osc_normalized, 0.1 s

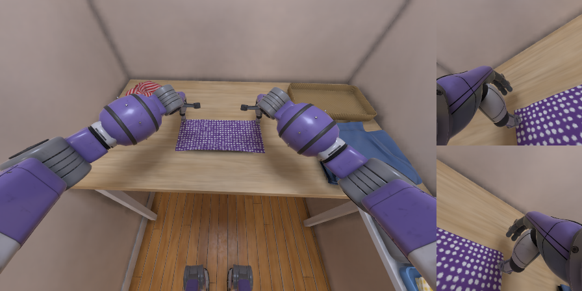R 646 -169 852, 18 -3 -98, 97 -19 18, 55, tips 15 12 124, 24 82 125, 6 82 125, -10 40 66. L 662 150 851, 18 2 -98, -97 -14 -18, 55, tips 15 -12 124, 24 -82 125, 7 -82 125, -10 -40 66. Base. Head 0 54. Camera 155 0 1316, 58 0 -81, 0 -100 0

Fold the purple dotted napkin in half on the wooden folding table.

[-0.031, -0.011, 0.035, -0.001, -0.022, 0.037, -0.15, 0.000, 0.000, 0.000, 0.000, 0.000, 0.000, 0.000, 0.000, 0.000, 0.000, 0.000, 0.000, -0.036, 0.017, 0.032, 0.002, -0.024, -0.050, -0.15, 0.000, 0.000, 0.000, 0.000, 0.000, 0.000, 0.000, 0.000, 0.000, 0.000, 0.000, 0.000, 0.000, 0.000, 0.000, 0.000, 0.000]
